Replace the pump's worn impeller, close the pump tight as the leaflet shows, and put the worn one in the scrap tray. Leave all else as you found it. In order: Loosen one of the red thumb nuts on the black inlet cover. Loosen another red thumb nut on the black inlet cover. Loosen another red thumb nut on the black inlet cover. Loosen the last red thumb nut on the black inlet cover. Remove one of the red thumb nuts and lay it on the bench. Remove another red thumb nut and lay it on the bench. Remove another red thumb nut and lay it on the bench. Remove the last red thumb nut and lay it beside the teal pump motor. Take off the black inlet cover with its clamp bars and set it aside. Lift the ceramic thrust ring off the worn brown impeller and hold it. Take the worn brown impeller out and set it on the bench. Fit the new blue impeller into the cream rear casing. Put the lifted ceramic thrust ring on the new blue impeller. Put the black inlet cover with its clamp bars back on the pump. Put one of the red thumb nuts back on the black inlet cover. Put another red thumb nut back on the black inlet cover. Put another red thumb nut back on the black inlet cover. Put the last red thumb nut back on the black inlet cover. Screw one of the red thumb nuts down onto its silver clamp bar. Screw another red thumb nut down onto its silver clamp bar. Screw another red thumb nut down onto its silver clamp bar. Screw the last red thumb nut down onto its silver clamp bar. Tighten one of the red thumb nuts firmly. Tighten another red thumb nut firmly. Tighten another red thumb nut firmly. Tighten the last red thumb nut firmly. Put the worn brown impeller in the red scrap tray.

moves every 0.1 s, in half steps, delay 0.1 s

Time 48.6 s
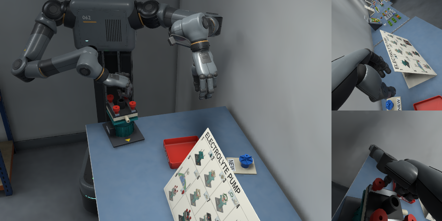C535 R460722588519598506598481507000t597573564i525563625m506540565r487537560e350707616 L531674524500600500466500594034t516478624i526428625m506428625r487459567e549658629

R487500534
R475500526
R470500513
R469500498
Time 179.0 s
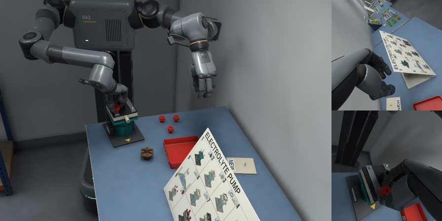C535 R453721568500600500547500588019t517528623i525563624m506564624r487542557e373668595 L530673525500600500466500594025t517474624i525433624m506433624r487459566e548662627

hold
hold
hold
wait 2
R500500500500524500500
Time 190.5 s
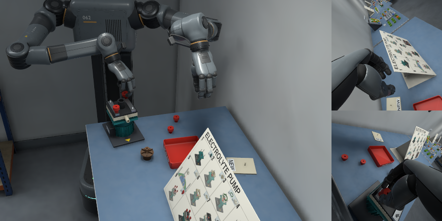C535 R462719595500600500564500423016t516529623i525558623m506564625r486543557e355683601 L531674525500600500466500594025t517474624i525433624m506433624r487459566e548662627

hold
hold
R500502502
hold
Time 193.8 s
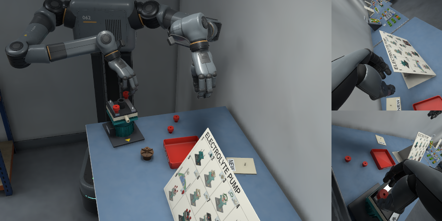C535 R462715595500600500575500434042t517518623i526577624m506576625r487540564e354680601 L531674524500600500466500594025t517474624i525433624m506433624r487459566e548662627

R493492497502400498500
R493496497502398498500
R495498497502400498500
R495502497502400498500
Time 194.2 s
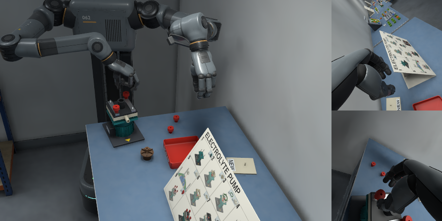C535 R461714594499600500600501499041t517518623i526576624m506576625r487540566e348673601 L530673525500600500466500594025t517474624i525433624m506433624r487459566e548662627

R498506498502398498500
R498508500502396500500
R498508500502394500500
R500508502500398500500
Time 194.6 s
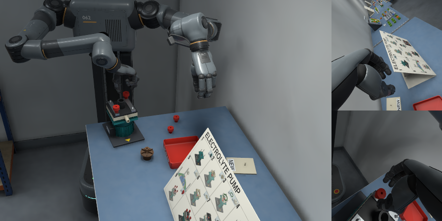C535 R460715594500600500566500575041t517518623i526576624m506576625r487540566e364674596 L530674524500600500466500594025t517474624i525433624m506433624r487459566e548662627

R500506502500430500500
R500502502500472502500
R498500502500494502500
hold
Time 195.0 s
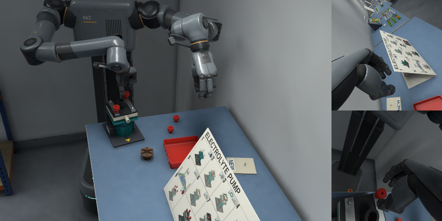C535 R461716594501600500530500595041t517518623i526576624m506576625r487540566e373675595 L531674525500600500466500594025t517474624i525433624m506433624r487459566e548662627

Rt500502500i500499500m500498499
R502510498t500505500i500496500m500494500
R501520496
R499522496t500504500i500496500m500495500
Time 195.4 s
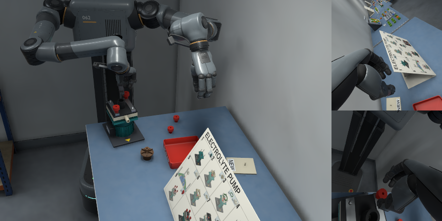C535 R460717594500600500530500595036t517521624i526574624m506572625r487540566e373675596 L531674525500600500466500594025t517474624i525433624m506433624r487459566e548662627

R500518498t500504500i500496500m500494500
R500510500i500496500m500495500
Rt500504500i500496500m500498500
R500500500500498500500t500504500i500496500m500501499
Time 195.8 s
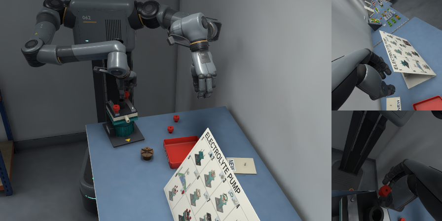C535 R460720593500600500530500595027t517524624i526569624m506568625r487540566e373677596 L530674525500600500466500594025t517474624i525433624m506433624r487459566e548662627

Rt500504500i500496500e500490498
Rt500504500i500496500m500501500
Rt500504500i500501500
Rt499500500i500499500
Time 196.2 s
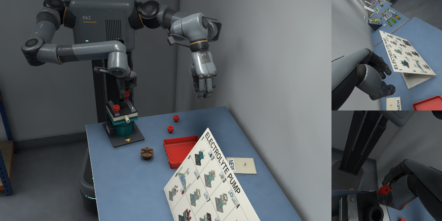C535 R460720593500600500529500596022t517528624i525566625m506569624r487540566e373675595 L531674525500600500466500594025t517474624i525433624m506433624r487459566e548662627

Rt500504499i500497499m500498499
Rt501508498i499494499m500496499r500500497
R500500502500518500500t501505498i500496499m500497499
R502500502500544500500t501506498i500496499r500500497
R502500502500572500500t501507498i500496499m500497499r500500497
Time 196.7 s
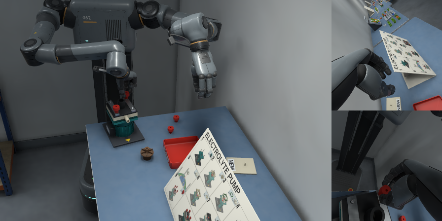C535 R460720593500600500539500592020t517529623i525565625m506567624r487540564e372676596 L531674524500600500466500594025t517474624i525433624m506433624r487459566e548662627

R502500502498592500500t501509498i500495499r500500497
R503500504498600500500t500510498r500500497
R503500504500604500500t501511497i500494498m500497499r500500497
R502500502502602500500t501512497m500496499
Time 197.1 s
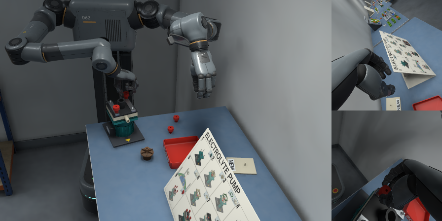C535 R460720594499600499593501537020t517530623i525565624m506567624r487540560e352676600 L530673525500600500466500594025t517474624i525433624m506433624r487459566e548662627

R504500501502600500500t502513497i500494499r500501498e463534524
R504500501500600500500r500501498
R504500501498604500500
R504500501498604500500t502513496r500501499
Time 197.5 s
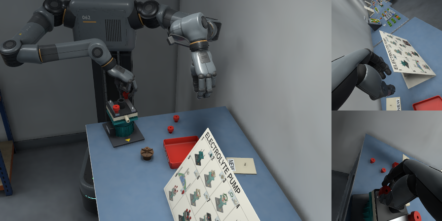C535 R461720594499600500596501472019t516530623i525564625m506566624r487541558e348681603 L530673525500600500466500594025t517474624i525433624m506433624r487459566e548662627

R504500499498604500500
R504500499498574500500
R504500499498532500500
hold
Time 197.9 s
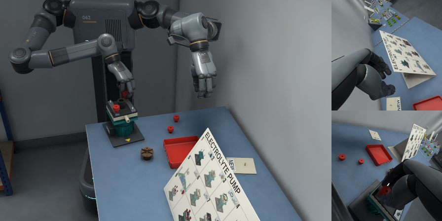C535 R461720594501600500562499422019t515529623i525564625m506567624r487542557e355689603 L531674525500600500466500594025t517474624i525433624m506433624r487459566e548662627

R502500500500500502500
hold
Rt504512497r500501499
R502500500500498502500t502505499i500498499m500498499
R502500500500496502500t500499500i500501500m500501500r500499500
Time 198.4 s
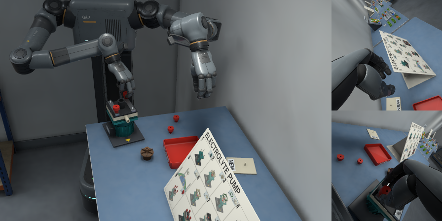C535 R461720594501600500562499421019t516530623i525564625m506567624r487542557e356689603 L530674525500600500466500594025t517474624i525433624m506433624r487459566e548662627

R502500500500494502500i500501500r500499501
R502500500500494502500t500499500i500502500m500502500
R500498498500496500500t500499500i500503500m500503500
R500498498500496500500t500497500i500504500m500504500
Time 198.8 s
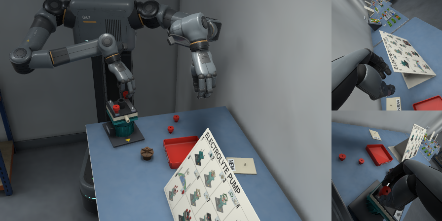C535 R461720594500600500564500424023t515527623i525565625m506568624r487542557e356689603 L531674525500600500466500594025t517474624i525433624m506433624r487459566e548662627

R500498500500494500500t501491500i501509500m500508500r500499504
R500494500500494500500t501491500m500505500r500499505
R504480499t501494500r500498506
R510464497t501498500r500500506
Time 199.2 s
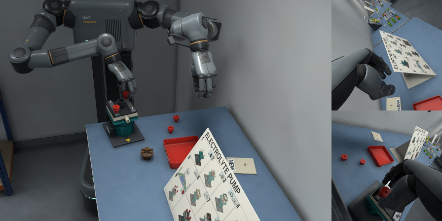C535 R462719594500600500567500426037t516520624i526573625m506575624r487541560e355688603 L531674525500600500466500594025t517474624i525433624m506433624r487459566e548662627

R538466486500504502500r500500504
R577480473500510502500
R604492463500514500500r500500501
R614502461500514500500
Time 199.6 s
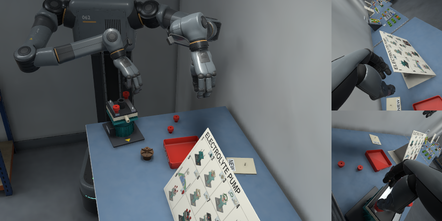C535 R470713591500600500565500424041t517518624i526575625m506575624r487540566e366685599 L530673525500600500466500594025t517474624i525433624m506433624r487459566e548662627

R610524464500514500500e607488498
R598552467500516498500e596500510
R577580473497516496500e574518519
R554602480497514496500e554532524
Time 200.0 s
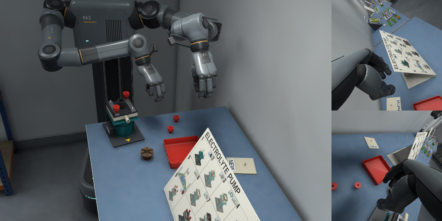C535 R496721582499600501555501416041t517518624i526575625m506575624r487540566e393684600 L531674525500600500466500594025t517474624i525433624m506433624r487459566e548662627

R535612489498514498500e538540527
R519612495498514498500e528534522
R510594497498510498500e520510511
R502574498500508498500e514488500
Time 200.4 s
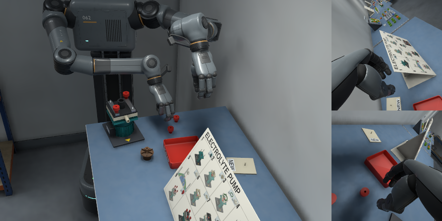C535 R503741580499600500547501412041t517518624i526575625m506575624r487540566e400690604 L531674524500600500466500594025t517474624i525433624m506433624r487459566e548663627

R498544500500506498500e508484497
R498516498
R498502500
hold
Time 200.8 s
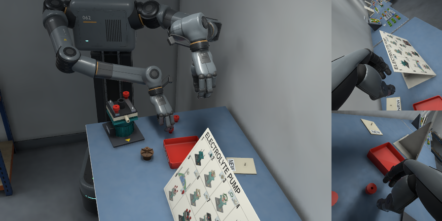C535 R503751579500600500543500410041t517518624i526575625m506575624r487540566e402688604 L531674524500600500466500594025t517474624i525433624m506433624r487459566e548662627

hold
hold
R513510506t500504500i500496500m500497500e519492503
R526520514t500505500i500495500m500495500e536486509
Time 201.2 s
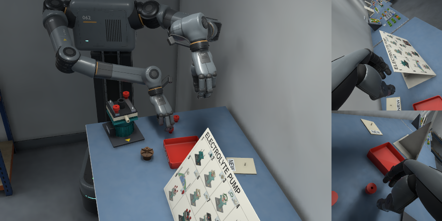C535 R504752580500600500543500410039t517519624i526574625m506575624r487540566e403687604 L530674524500600500466500594025t517474624i525433624m506433624r487459566e548663627

R531524516t500505500e537494515
R526524512t500504500i500495500m500495500e529506518
R515520508t500504500i500495500m500495500e518508514
R505516503t500504500i500495500
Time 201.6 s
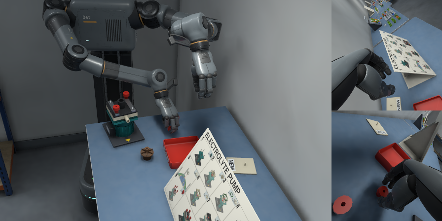C535 R509757582500600500543500410029t517524624i526569625m506569624r487540566e409687606 L531674525500600500466500594025t517474624i525433624m506433624r487459566e548662627

Rt500504500i500495500m500495500
R500502500t500504500i500495500m500495500
Rt500499500i500499500
Rt500503499i500498499m500500499
Rt501509498i500496499m500498499r500500498
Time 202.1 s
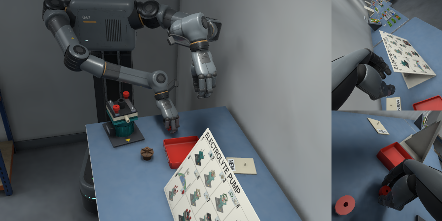C535 R510759582500600500543500410022t517526624i525564625m506564625r487540566e410688608 L531674525500600500466500594025t517474624i525433624m506433624r487459566e548662627

Rt501515496i500494498m500496498r500500497
R498496500t501513497
R498476500t501512497i499493498m500494498r500500497
R500454500500494500500r500500497e493464481
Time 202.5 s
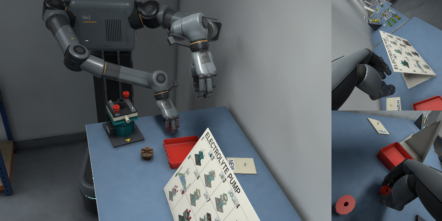C535 R510758583500600500543500410019t517528623i525564625m506564624r487540564e410687607 L531674525500600500466500594025t517474624i525433624m506433624r487459566e548662627

R500440500500472500500t501512497e483440468
R498430498500448500500t501513497m500494498r500500497e464436463
R492412497502426500500t501514497i499493498e446442461
R488400498502410500500r500501497
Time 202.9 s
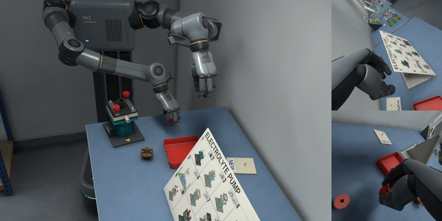C535 R510746583500600499561500421019t517528623i525564624m506564624r487540561e405677601 L531674525500600500466500594025t517474624i525433624m506433624r487459566e548662627

R483402496502410500500
R479408495502418500500
R473416494502422500500r500501499
R460426492502424500500
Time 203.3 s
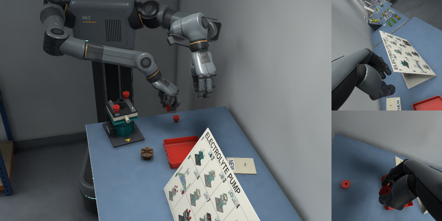C535 R506726582499600500596501473019t517528624i525564625m506564624r487541558e394663596 L530674524500600500466500594025t517474624i525433624m506433624r487459566e548662627

R450432489502422500500
R431446486502416498500e475508496
R411466483504408499500e477514497
R398484481504404499500e488524500
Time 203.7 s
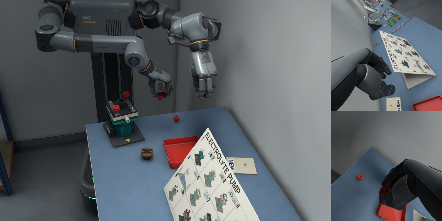C535 R495711580500600499595500531019t517529624i525564624m506564624r487542557e387660594 L531674525500600500466500594025t517474624i525433624m506433624r487459566e548663627

R400498480502406500500e500522502
R413512483502418502500e510514503 Le502498500
R433524488502432502500e519512503
R458528492502452502500e519512503
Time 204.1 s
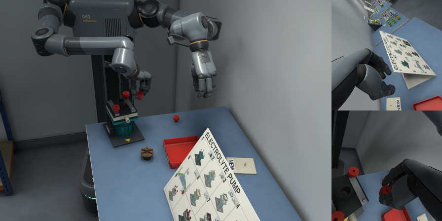C535 R474710576501600499555500583019t517529624i525564624m506564624r487542557e386664594 L530673524500600500466500594025t517474624i525433624m506433624r487459566e548662628

R482528499
R494524501
hold
Rt503513496m500493497r500501499
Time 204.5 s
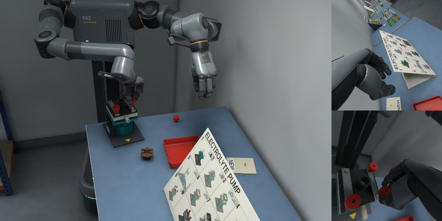C535 R469716575501600500536500593019t516529624i525564624m506564624r487542557e388667595 L531674524500600500466500594025t517474624i525433624m506433624r487459566e548662627

hold
hold
R500502500
R500502502
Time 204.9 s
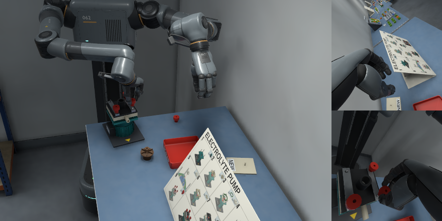C535 R468716575500600500536500593019t518529623i525564624m506564624r486543556e388667595 L531674525500600500466500594025t517474624i525433624m506433624r487459566e548662627

R500504502
R500508502
R500510500500498500500
R500510500
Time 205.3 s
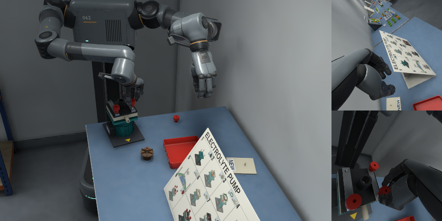C535 R469717575500600500537500593019t518529623i525564624m506564624r486543556e388667595 L531674525500600500466500594025t517474624i525433624m506433624r487459566e548662627

R500510500
R500510500
R500508500t500513496m500494498
R500508500
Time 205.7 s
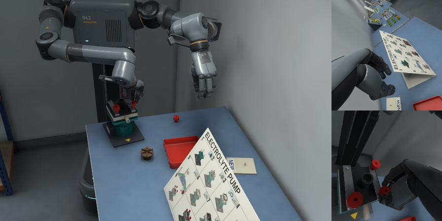C535 R469720575500600500536500593019t518529623i525564624m506564624r486543556e388669595 L531674525500600500466500594025t517474624i525433624m506433624r487459566e548662627

R500508500
R500500500
hold
hold
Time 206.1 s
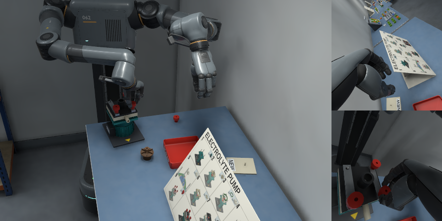C535 R469720575500600500536500593019t517528623i525563624m506563624r486543556e389669595 L530673525500600500466500594025t517474624i525433624m506433624r487459566e548662627

hold
hold
hold
R500500500500524500500
R500500502498552500500
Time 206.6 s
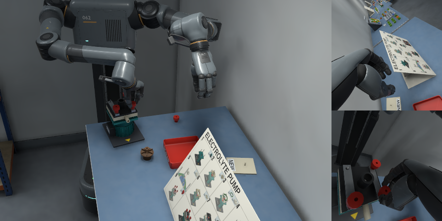C535 R469720575500600500536500593019t517528623i525563624m506564624r486543556e389669595 L531674525500600500466500594025t517474624i525433624m506433624r487459566e548662627

R500500502498576500500
R500500502500594500500e405492500
R500500502500600500500
R500502502500600500500
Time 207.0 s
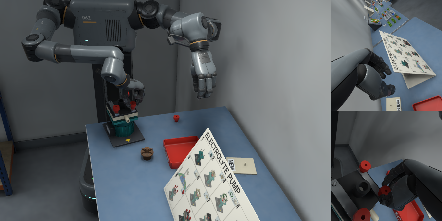C535 R469720575500600499579501562019t517528623i525563624m506564624r486543556e372669595 L530674525500600500466500594025t517474624i525433624m506433624r487459566e548662627

R500502502500594500500
R501502504500586500500e459476508
R503502504500586500500e471532510
R503502504500592500500e487566510
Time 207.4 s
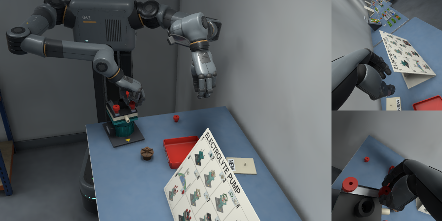C535 R469720575500600500600500496019t516528623i525563624m506564624r486543556e359663596 L531674525500600500466500594025t517474624i525433624m506433624r487459566e548662627

R501502504498598500500
R503502504498602502500t504514497
R503500504498588502500
R501500504498548500500
